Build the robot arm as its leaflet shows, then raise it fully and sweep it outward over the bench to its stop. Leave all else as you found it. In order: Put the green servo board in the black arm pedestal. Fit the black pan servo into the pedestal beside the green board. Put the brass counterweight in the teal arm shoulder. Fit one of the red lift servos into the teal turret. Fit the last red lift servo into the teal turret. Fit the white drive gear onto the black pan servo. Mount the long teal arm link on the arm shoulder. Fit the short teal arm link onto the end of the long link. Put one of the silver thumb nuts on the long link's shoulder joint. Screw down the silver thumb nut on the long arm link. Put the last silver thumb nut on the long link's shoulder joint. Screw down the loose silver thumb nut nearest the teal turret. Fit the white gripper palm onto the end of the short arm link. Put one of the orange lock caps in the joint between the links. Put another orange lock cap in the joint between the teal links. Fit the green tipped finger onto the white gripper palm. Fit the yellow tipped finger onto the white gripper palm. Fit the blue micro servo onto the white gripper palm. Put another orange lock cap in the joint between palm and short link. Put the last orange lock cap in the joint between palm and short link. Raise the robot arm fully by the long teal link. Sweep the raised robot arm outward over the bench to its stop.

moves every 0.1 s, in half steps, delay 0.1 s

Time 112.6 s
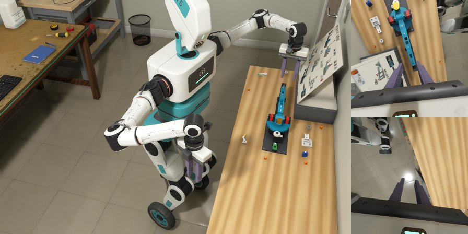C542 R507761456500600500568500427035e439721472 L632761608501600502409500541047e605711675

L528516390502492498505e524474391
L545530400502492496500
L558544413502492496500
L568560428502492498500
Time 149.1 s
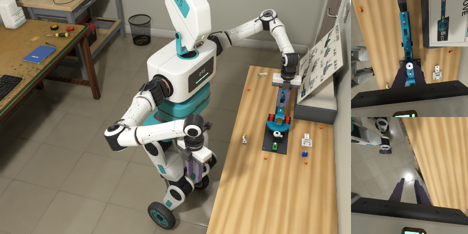C542 R507761456500600500568500427035e439721472 L621784584500600500595500469022e609704658

L500500500500606500500
L500500500500610500500
L500500500500610500500
L500500500500610498500e502508502
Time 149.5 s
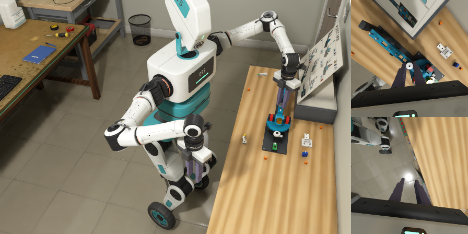C542 R507761456500600500568500427035e439721472 L621784584500600500547500412022e610707658

L500500500500610500500
L500500500500610500500
L500500500500608500500e500504504
L500500500500608500500
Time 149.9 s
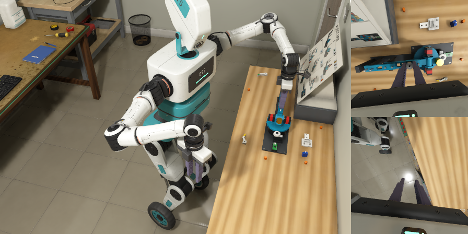C542 R508761456500600500568500427035e439721472 L621784584500600500467500406022e610709658

L500500500500610500500
L500500500500610500500
L500500500500610500500e500504504
L500500500500610500500
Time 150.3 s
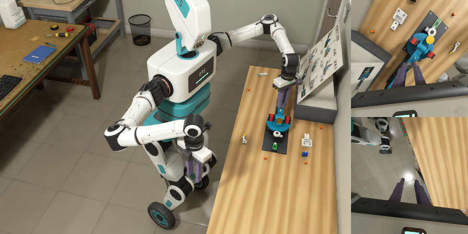C542 R507761456500600500568500427035e439721472 L621784584500600500408500460022e611711658

L500500500500610500500
L500502500500608500500
L500502500500608500500e500504504
L500500500500610500500
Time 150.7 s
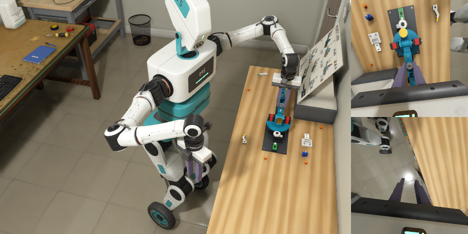C542 R507761456500600500568500427035e439721472 L621784584500600500409500541022e611712658

L500500500500610500500
L500502500500610500500
L500502500500610500500e500502502
L500502500500610500500
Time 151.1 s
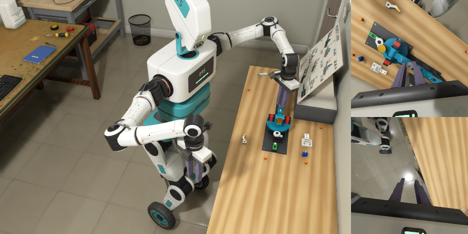C542 R507761456500600500568500427035e439721472 L621784584500600500469500595022e612714658

L500502500500610500500
L500502500500608500500
L500502500500608500500
L500502500500610500500e500502500
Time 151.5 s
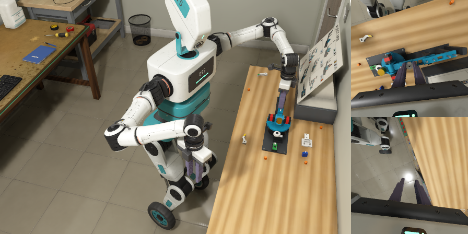C542 R507761456500600500568500427035e439721472 L621784584500600500549500587022e612715659

L500502500500598500500
L500500500500576500500
L500500500500548500500
L500500500500520500500
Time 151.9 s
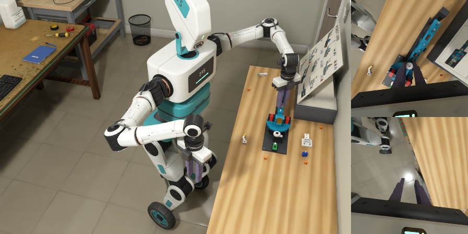C542 R507761456500600500568500427035e439721472 L621784584500600500594500534022e612716659

hold
hold
L500500500500500500514
L500500500500500500509
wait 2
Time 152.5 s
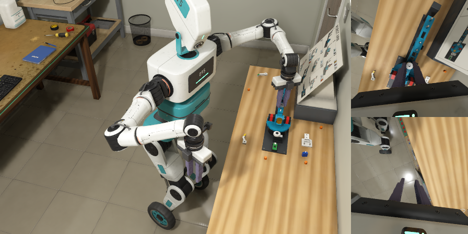C542 R507761456500600500568500427035e439721472 L621784584500600500597500525022e612716659

hold
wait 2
L500494498
L500486498500494500500
L500488498500468500500
